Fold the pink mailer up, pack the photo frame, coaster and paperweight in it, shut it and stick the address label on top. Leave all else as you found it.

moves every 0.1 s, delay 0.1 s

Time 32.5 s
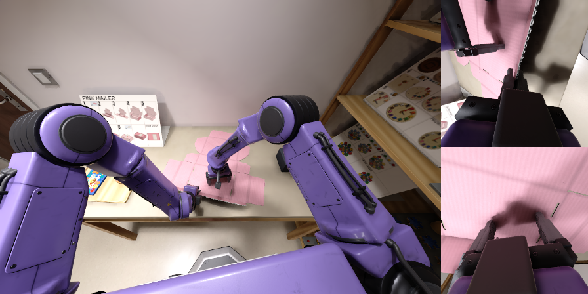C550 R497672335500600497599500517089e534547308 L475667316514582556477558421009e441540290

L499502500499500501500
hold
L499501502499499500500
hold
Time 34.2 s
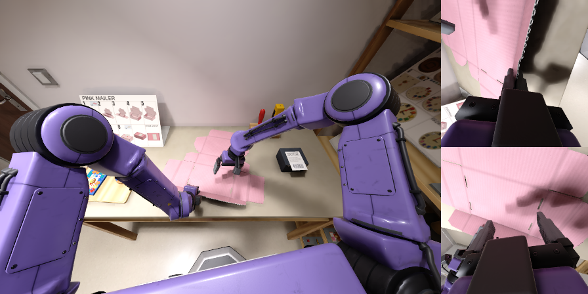C550 R507652341465593491592536516092e579543309 L475668315513582555477557421007e442540290

R532488525496500520500
R533491526496500519500
R533492525497500518500
R532494524497501516500
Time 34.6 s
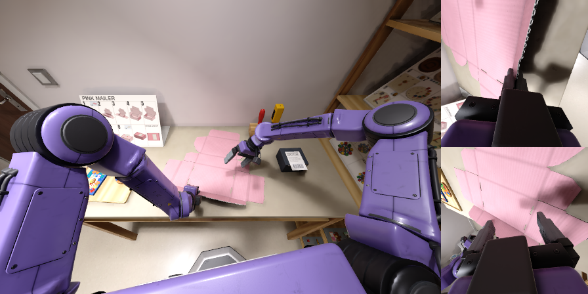C550 R519647350443581486580559514092e599558305 L474668315513582555477557421007e442540290

R528496521498501513500
R518498513499500508500
R508500506
hold
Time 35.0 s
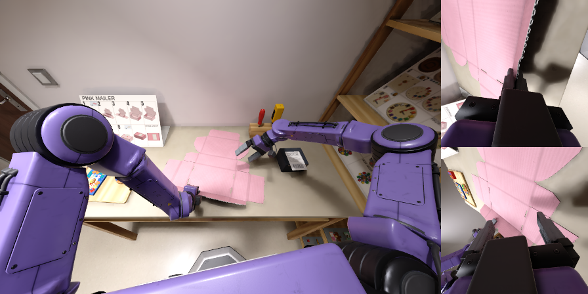C550 R529645357431571485570570512092e604564302 L474668315513582555477556421007e442540289

hold
hold
hold
Le484505503
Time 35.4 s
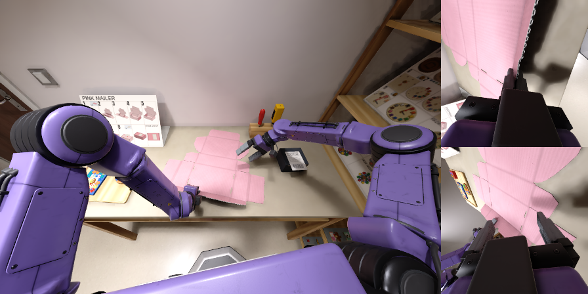C550 R529645357431571485570570513092e604564303 L475668315513582555477557421007e442540290

Le468511505
Le457517505
Le456520503
Le457522501
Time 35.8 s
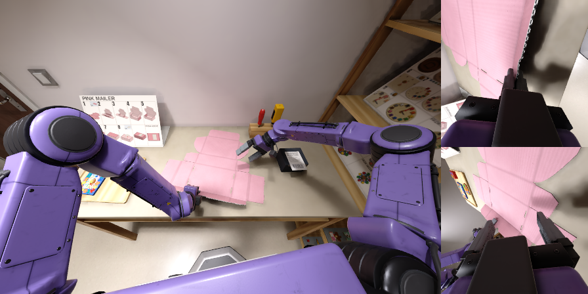C550 R529645357431571485570570513092e604564303 L475668315513583555477556421007e429545291

L500500499497499500500e472513499
L500499498494498500500
L501497496491497501500
L502497495490496501500
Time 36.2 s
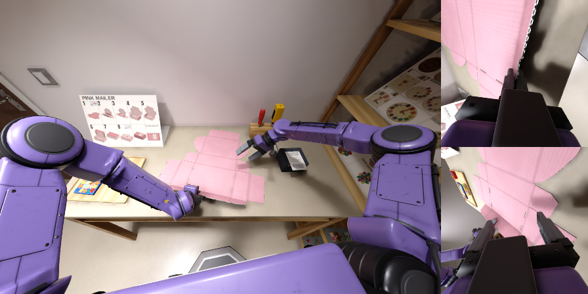C550 R529645357431571485570570513092e605564302 L475667315512585552478553418008e423547291

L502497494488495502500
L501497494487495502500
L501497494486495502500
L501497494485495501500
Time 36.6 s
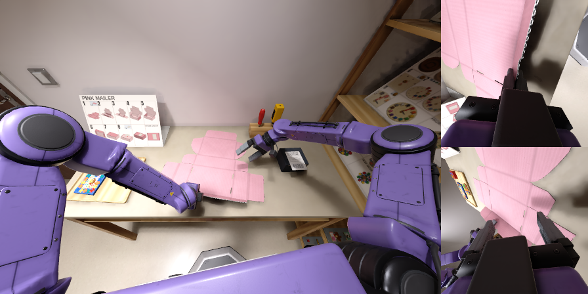C550 R529645357431571485570570513092e604564302 L475665313507591540481541411008e431540289

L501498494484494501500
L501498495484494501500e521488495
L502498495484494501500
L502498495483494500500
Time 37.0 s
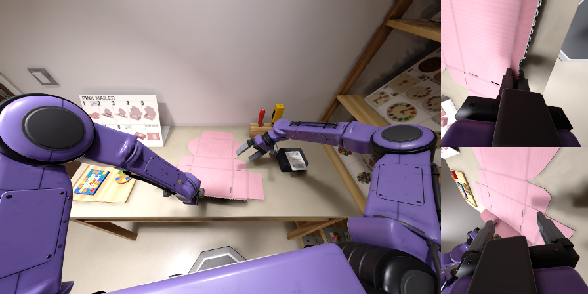C550 R529645357431571485570570513092e604564303 L476664311503597523487523403020e439535287

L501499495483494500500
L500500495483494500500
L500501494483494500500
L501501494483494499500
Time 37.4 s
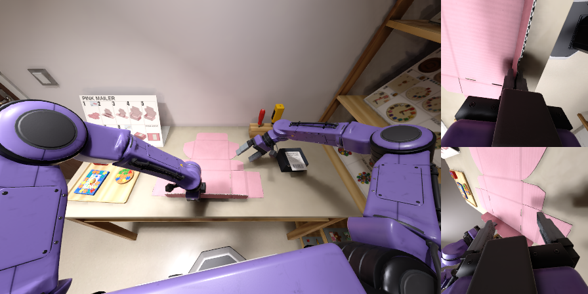C550 R529646357431571485570570513092e605564303 L477663309501600503494503400007e429542290

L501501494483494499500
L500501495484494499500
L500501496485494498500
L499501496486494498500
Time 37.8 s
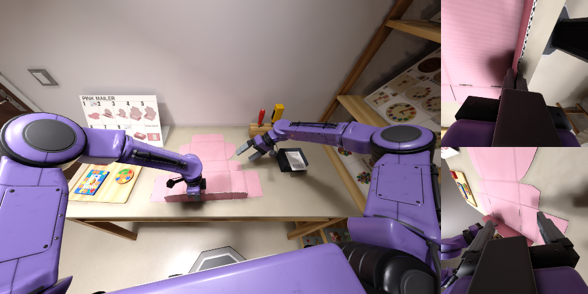C550 R529646357431571485570570513092e604564303 L477662308502598483502483402007e424550292

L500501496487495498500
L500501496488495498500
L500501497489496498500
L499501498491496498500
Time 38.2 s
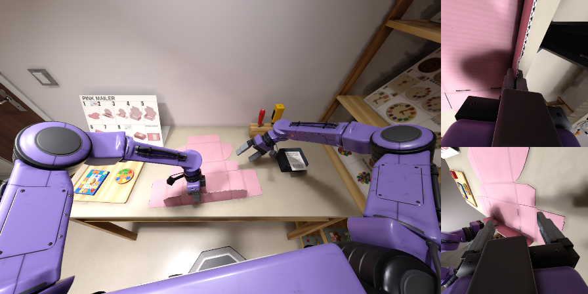C550 R529646357431571485570570513092e604564303 L477662307506594468508467406007e422555293

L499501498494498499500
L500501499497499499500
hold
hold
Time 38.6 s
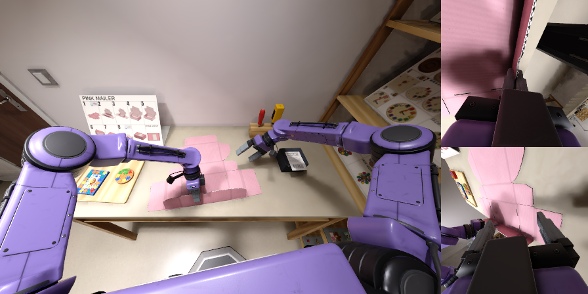C550 R529646357431571485570570513092e604564303 L477662307507592462509461408007e422557294

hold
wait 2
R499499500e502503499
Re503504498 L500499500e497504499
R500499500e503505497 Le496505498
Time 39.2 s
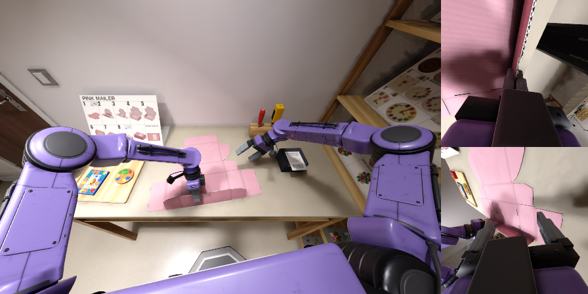C550 R529645357431571485570570513092e605565302 L477662307507592462509461408007e422557294

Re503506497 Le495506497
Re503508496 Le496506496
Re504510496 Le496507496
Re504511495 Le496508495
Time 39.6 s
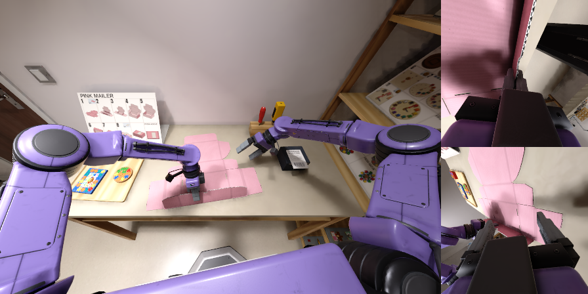C550 R529640357431571485570570513092e606562301 L477656307507592462509461408007e421554292

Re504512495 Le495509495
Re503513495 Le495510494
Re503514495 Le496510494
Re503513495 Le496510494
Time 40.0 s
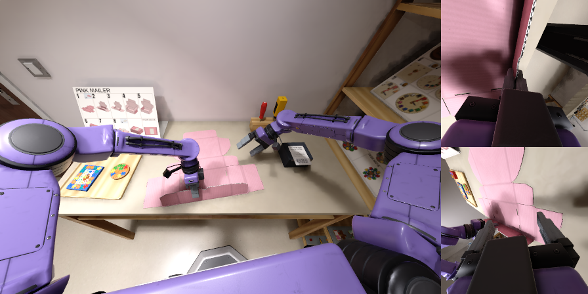C550 R529631357431571485570570513092e607559299 L477647307507592462509461408007e419549290

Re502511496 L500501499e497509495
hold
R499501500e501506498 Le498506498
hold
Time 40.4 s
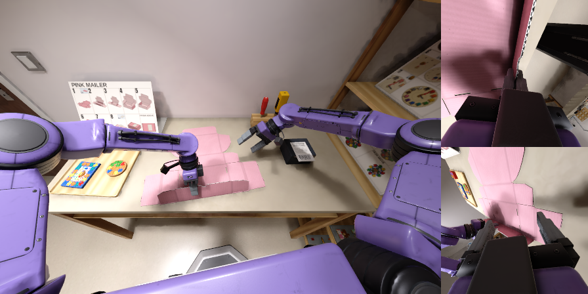C550 R529626357431571485570570513092e608556298 L477642307507592462509461408007e418545289

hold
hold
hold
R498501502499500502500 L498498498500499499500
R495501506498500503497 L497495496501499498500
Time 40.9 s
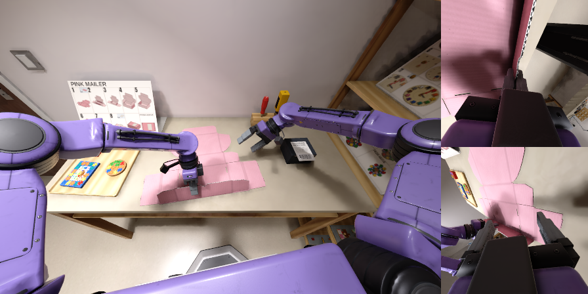C550 R529625357431571485570570513092e608556298 L477641307507592462509461408007e418545288

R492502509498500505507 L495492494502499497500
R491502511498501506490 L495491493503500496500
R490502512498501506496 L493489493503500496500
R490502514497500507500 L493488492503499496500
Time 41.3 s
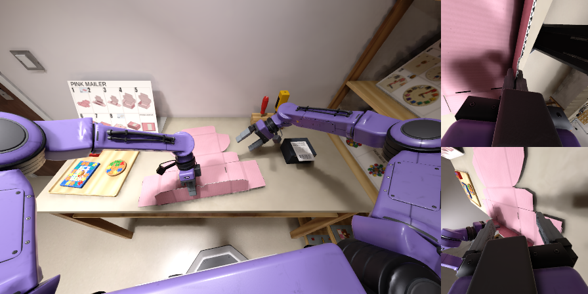C550 R526626360427566483565575510084e605560301 L476639305511593465508464407007e413542285

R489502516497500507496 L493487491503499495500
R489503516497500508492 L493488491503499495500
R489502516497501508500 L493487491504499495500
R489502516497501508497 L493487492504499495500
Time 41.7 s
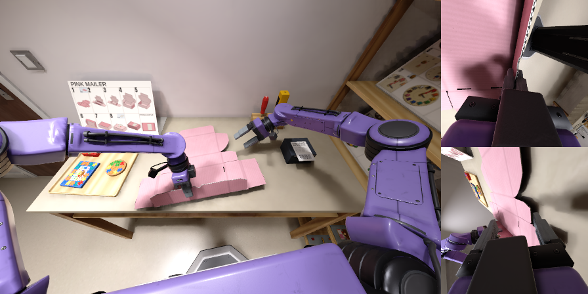C550 R523627366421558480558581507077e599565306 L473634302516594470507468406007e406538279

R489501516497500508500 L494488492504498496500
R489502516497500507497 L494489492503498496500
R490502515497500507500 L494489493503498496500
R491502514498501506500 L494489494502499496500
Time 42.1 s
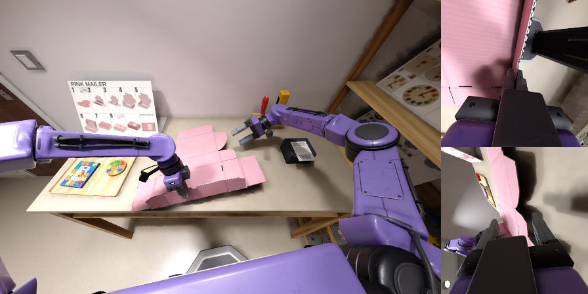C550 R519627372416550478550586504071e592571311 L471630299521595475508473404007e399535272

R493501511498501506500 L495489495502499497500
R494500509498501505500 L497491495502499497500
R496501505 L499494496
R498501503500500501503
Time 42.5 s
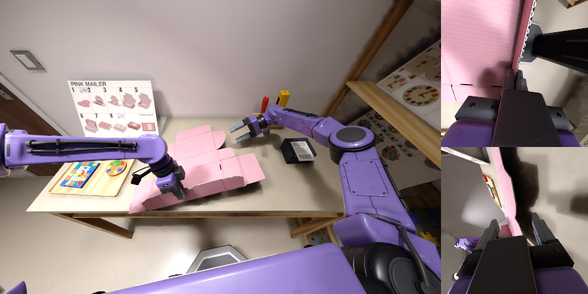C550 R516627376412543477544590501071e587576313 L469626297525594479508476403007e395534268

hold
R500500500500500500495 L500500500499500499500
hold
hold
